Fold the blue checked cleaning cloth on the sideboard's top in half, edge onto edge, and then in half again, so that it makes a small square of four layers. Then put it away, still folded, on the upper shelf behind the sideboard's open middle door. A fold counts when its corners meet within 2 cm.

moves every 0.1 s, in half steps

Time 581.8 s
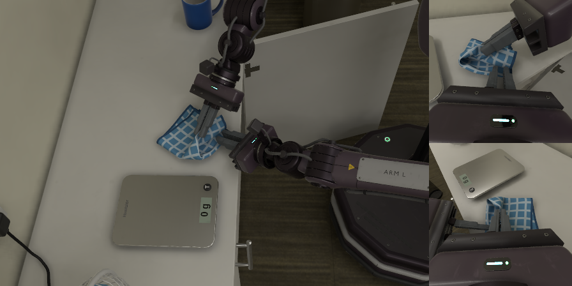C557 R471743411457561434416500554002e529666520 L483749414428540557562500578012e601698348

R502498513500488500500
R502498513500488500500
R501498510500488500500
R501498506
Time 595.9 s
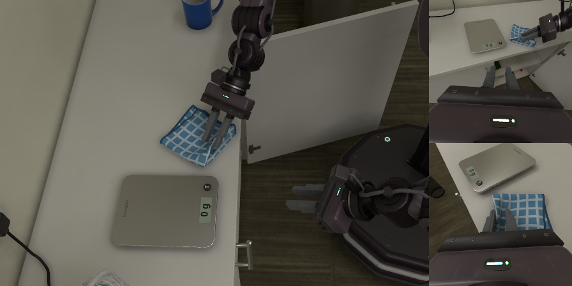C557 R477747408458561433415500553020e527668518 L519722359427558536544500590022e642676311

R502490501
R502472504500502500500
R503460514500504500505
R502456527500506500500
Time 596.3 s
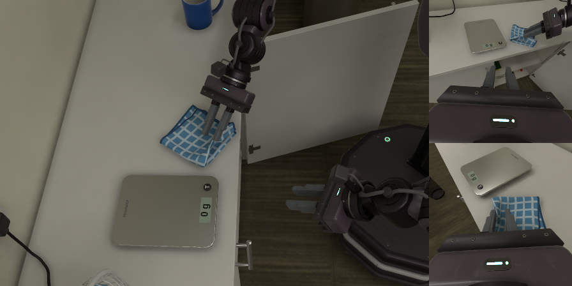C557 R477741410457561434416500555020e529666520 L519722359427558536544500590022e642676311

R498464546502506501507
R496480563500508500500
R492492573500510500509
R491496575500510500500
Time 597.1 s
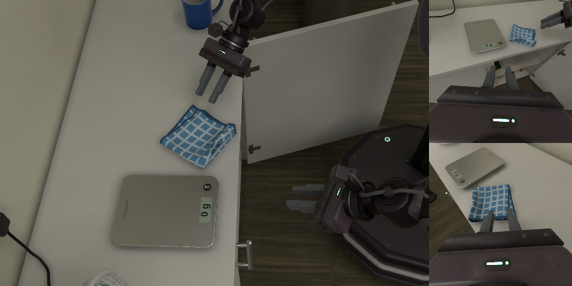C557 R474737434450562439423500563029e543653530 L519722359427558536544500590022e642676311

hold
hold
hold
R506498490500500500503 L496502514502502501500
R514500478500500500506 L485508531502504501497
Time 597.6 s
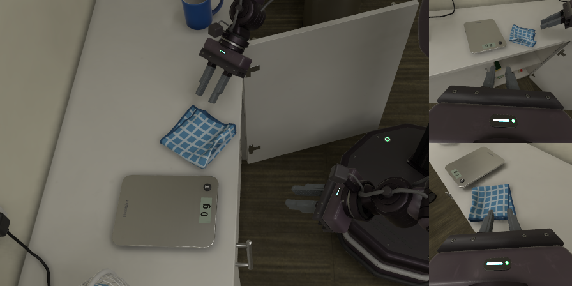C557 R475737433450562439423500563029e543653530 L519723360427557537545500589022e641677311

R519500465 L471516550502508501500
R523500455499500502510 L462520566501510503500
R526500450 L457524577501512503500
R529502450502500501504 L455524580501514503500
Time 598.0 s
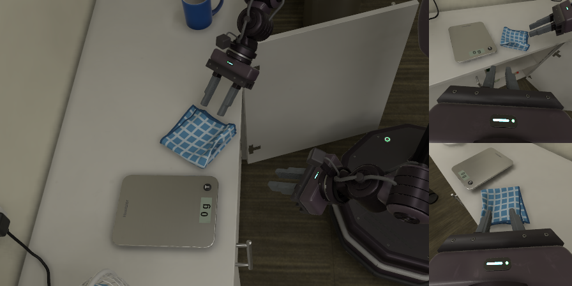C557 R479738424450561439422500563039e538656528 L510727374429556543552500586022e629680316

R525504457 L454524582501514503500
R521508466500500500500 L454526582502512504500
R514510478 L456526574503510502500
R510512487 L460524560502510501493
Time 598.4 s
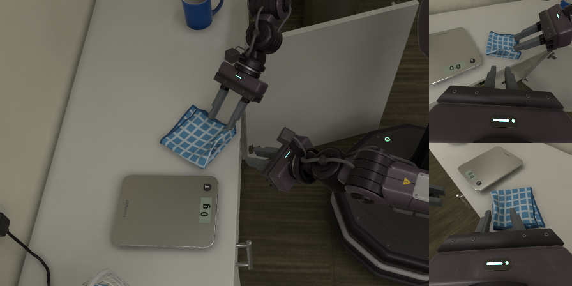C557 R483740416450562439423500563042e534661525 L500734391433555550560499580019e614685325

R506516494 L462526542
R505518496 L463532526
R504518498 L463534522
R503518499 L464532520
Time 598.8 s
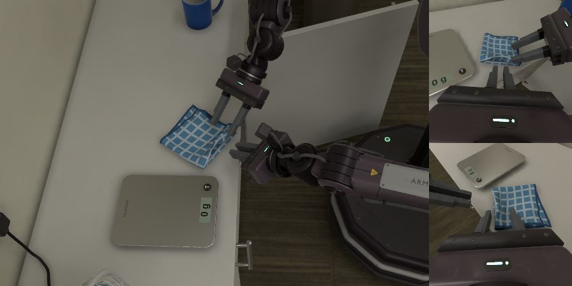C557 R484744415450562439422500563042e532663523 L490741399434554552562499579012e605687334

R503516499 L469526516
R504514500 L478520512
R504508500 L489510507
hold
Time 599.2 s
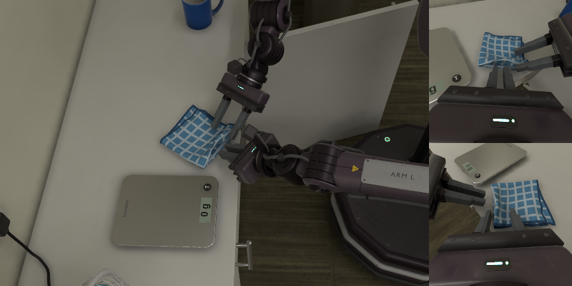C557 R484747415450562439422500563042e531664522 L485746402434554552562499579012e600689341

hold
R502498501500500500460
hold
hold
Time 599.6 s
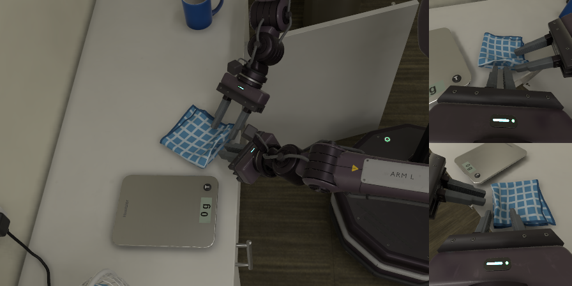C557 R484747415450562439422500563042e531664522 L485745402434554552562499579012e600689341

hold
hold
hold
hold
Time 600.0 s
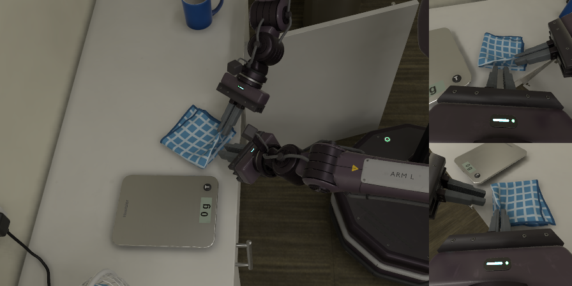C557 R484747415450562439423500563003e531664522 L485745402434554552562499579012e600689341

hold
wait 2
L493502507499500502500
L484508514
L481508519
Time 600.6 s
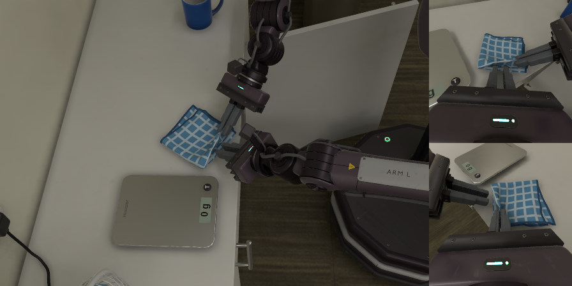C557 R484747415450562439423500563003e531664522 L483746403434554552562500579012e599689344

L482508517
L487508513
L495510508
L500510504
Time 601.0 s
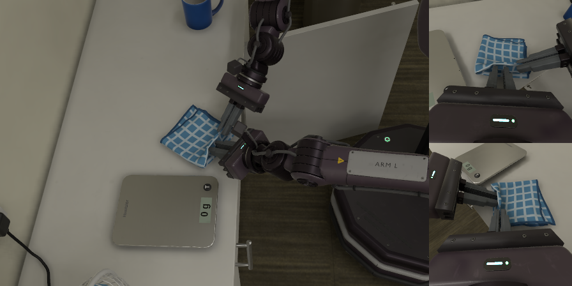C557 R484747415450562439423500563003e531664522 L479749406434554552562500579012e596690349

L502510501
L503506499
L504506498498500499500
hold
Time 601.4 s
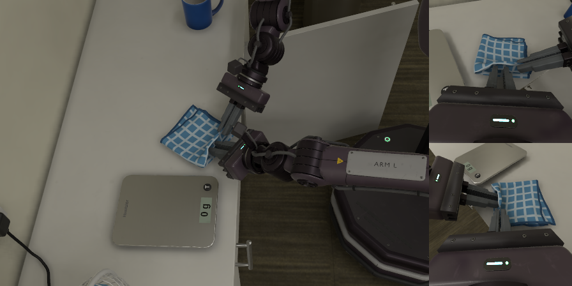C557 R484747415450562439423500563003e531664522 L479750407434554552562500579012e596690350

hold
R503498507500498500500
R503498514500496500500
R501500517500496500500
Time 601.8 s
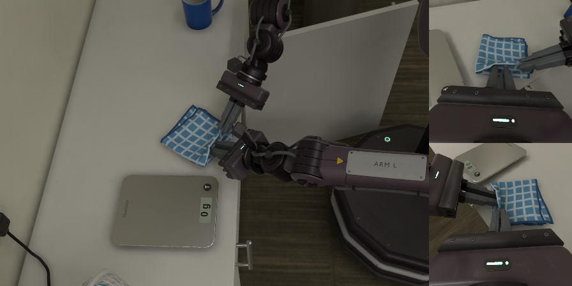C557 R484747417451562438421500562003e532663523 L479750407434554552562500579012e595690350

R498500515500496500500
hold
R501498503
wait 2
R499498502
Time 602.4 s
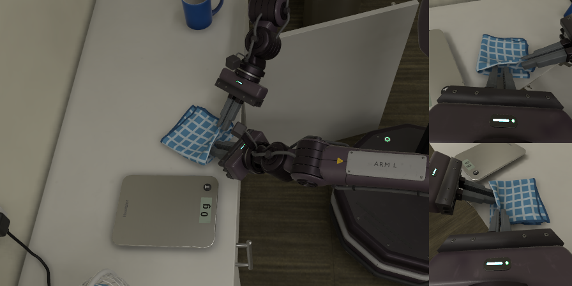C557 R484747419452562437421500561003e533662524 L479750407434554552562500579012e595690350

R496498507
R493498507
R494500506
R498500503
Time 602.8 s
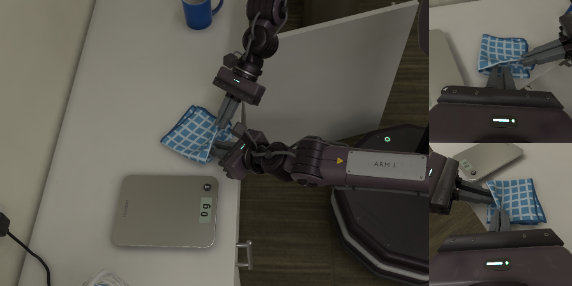C557 R482747420452562437421500561003e533661524 L479750407434554552562500579012e595690350

hold
hold
hold
R509498494
R516498489
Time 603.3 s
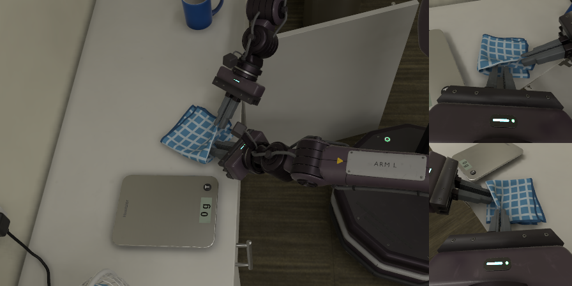C557 R482747420452562437421500561003e533661524 L479750407434554552562500579012e595690350

R518498486499498502500
R517500487
R516502489500500500500
R512502491
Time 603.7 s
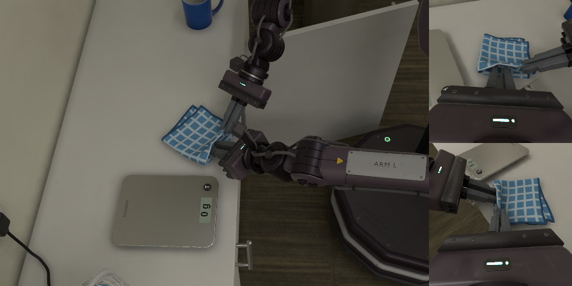C557 R486748417452561437420500560003e532663523 L479750407434554552562500579012e595690350

R508500495
hold
hold
R501498498
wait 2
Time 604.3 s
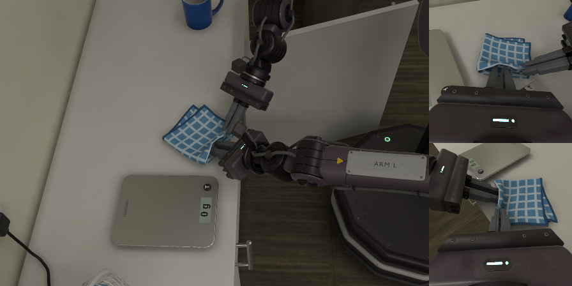C557 R487748416452561437420500560003e532663523 L479750407434554552562500579012e595690350

R498500503
R494500506
R493500507
R491500506
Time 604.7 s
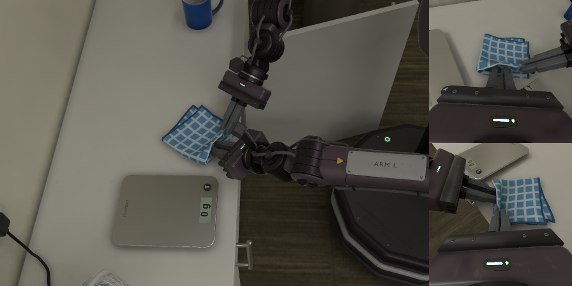C557 R485748417452561437420500560003e532663523 L479750407434554552562500579012e595690350

R491500506
R494500506
R498500503
hold
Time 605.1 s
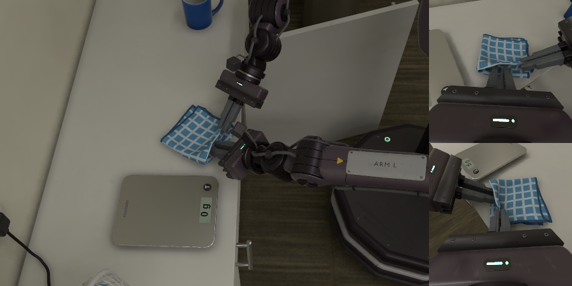C557 R484749418452561437420500560003e532662524 L479750407434554552562500579012e595690350

hold
R502498501500500500514
hold
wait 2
R503496499
